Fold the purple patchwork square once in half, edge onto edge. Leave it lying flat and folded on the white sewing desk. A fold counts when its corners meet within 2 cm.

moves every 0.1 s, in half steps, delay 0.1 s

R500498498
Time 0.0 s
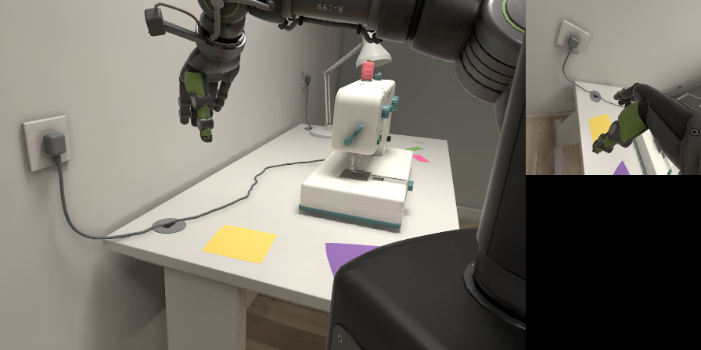C519 R481528397500600500460500592083t516498613i525600610m507602614r489602610l471598591e567495350

R514508503500502500500t500506500i500495502m500494500r500494501l501496502
R533524509500506500500t500512500i500490503m500488500r500489501l501492504
R559540518500510500500t500511500i500490503m500488500r500489501
R576550526500514500500t500511500i500490502m500488500r500488500l500493503
R586558529500516500500t500510500i500489502m500488500r500488500l500492503
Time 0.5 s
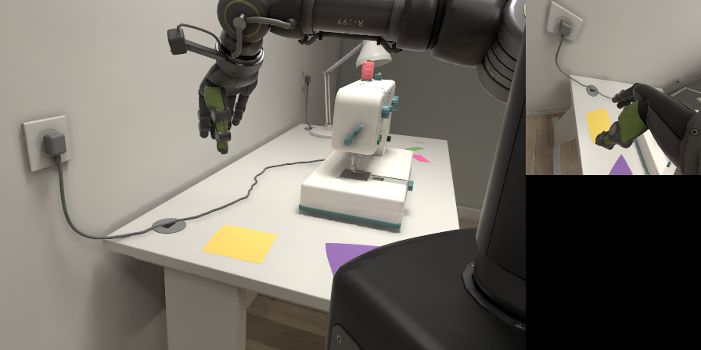C519 R490534400500600500465500594066t516509614i525591612m507591614r489590611l472590594e573496351

R588560529500516500500t500510500i500490501m500489500r500490500l500492503
R588560527500516498500t500509500i500492501m500495500r500495500l501493502
R586558527500516498500t500502500i500498500m500497500r500498500l501498501
R586560529500516498500t500503500i500498500r500499500l500497501
R586560529500516500500t500504499m500497500
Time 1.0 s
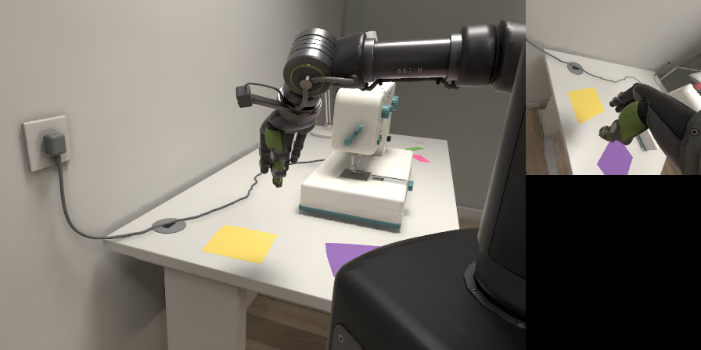C519 R516552408500600500481500598043t516520614i525578614m506579614r489579611l472581598e594502352

R586560529500516500500t501515497i500495500m500496499
R588560529500516498500t500501500i500502500m500500499
R586560529500516498500m500501500
R586560527500516500500
R580556526500514498500
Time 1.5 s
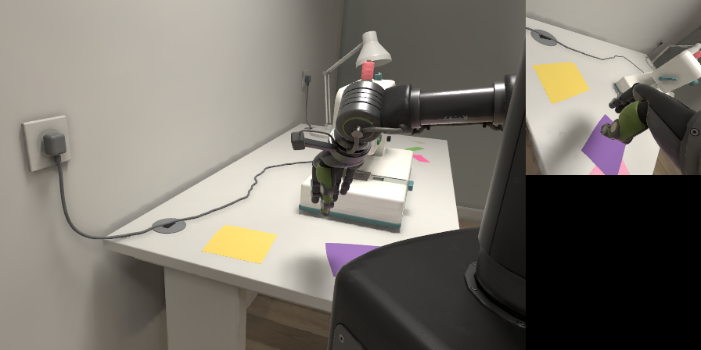C519 R537567416499600500494500600037t516524613i525576614m506578614r489579611l472579598e606509351

R568548523500512498500
R553536517500510498500
R541526512500508500500
R525516507500506500500
R514508503
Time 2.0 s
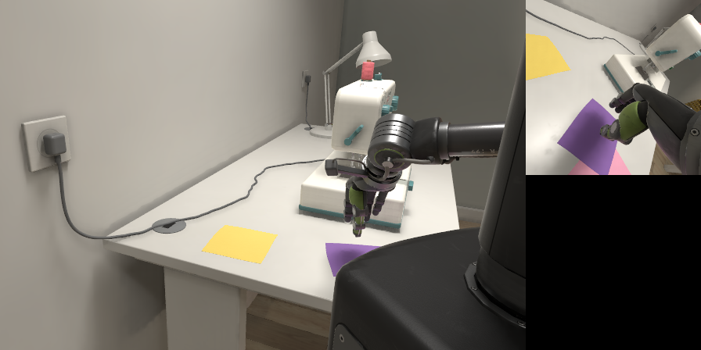C519 R552577421499600500503500600039t516522613i525577614m506578614r489579611l472579598e615518349

R506504501
hold
hold
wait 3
R498496498
R496496498
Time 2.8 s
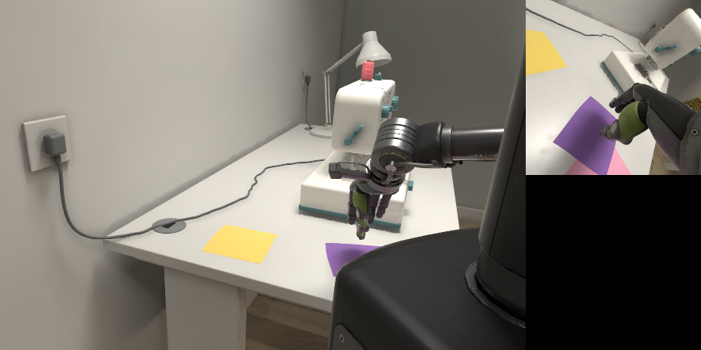C519 R554578421500600500504500600039t516522613i525577614m506578614r489579611l472579598e616519348

hold
hold
hold
R500522500
R502544500500498500500
R502558500
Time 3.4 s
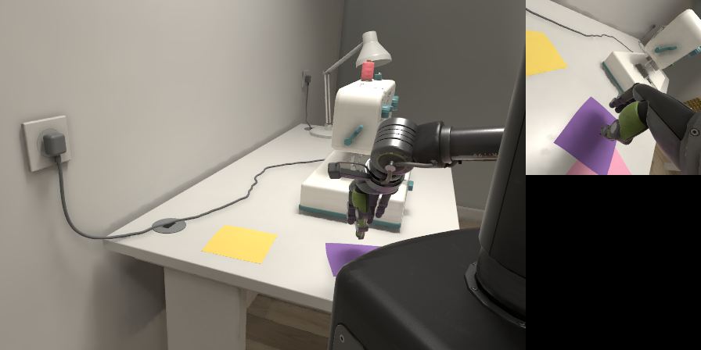C519 R553579421500600500504500600039t516522613i525577614m506578614r489579611l472579598e615519349

R502556500500498500500
R500548500
R498536500
R498524498
R500516498
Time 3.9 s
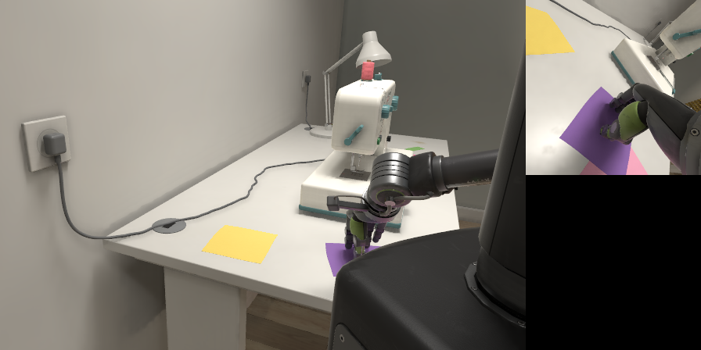C519 R554593421500600500503500600039t516522613i525577614m506578614r489579611l472579598e614521351

hold
Rm500501500
hold
hold
R489510493500504498500t501499500
R473504487500508498500
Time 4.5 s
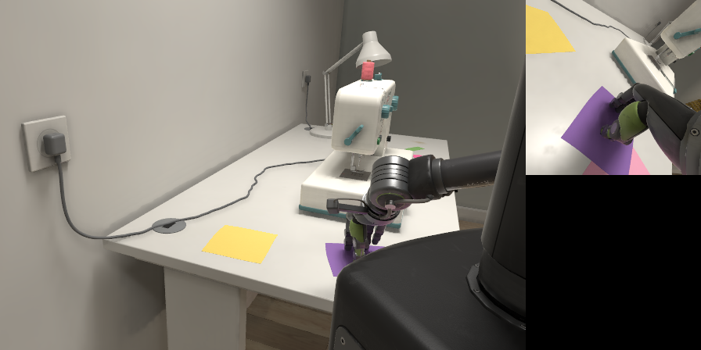C519 R553593421499600500503500600039t516522613i525577614m506578614r489579611l472579598e614521352

R456504480500514500500m500500501
R444504472500520500500
R443504464500522500500t502498501
R447504463500524500500
R454504461498524500500
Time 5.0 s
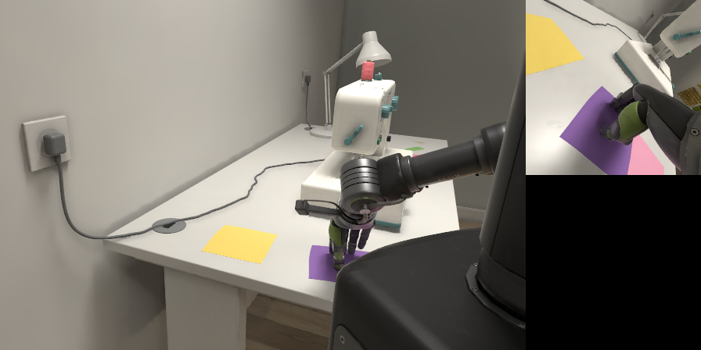C519 R543593416500600501516499599040t517522613i525577614m506579614r489579611l472579598e603516357

R458504460498522500500m501500500
R464504456498522500500t500498500
R470504457498522500500
R477502464494514501500m500499500
R485502472489504505500
